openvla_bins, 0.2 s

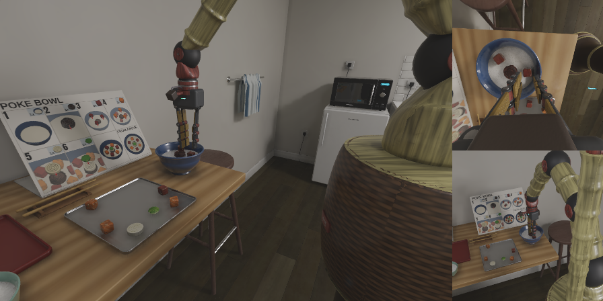R -126 -30 793, -3 94 35, 91 17 -39, 28. Base. Camera 1242, 2 -94 -35

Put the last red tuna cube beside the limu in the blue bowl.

115 133 101 128 137 132 72 128 128 128
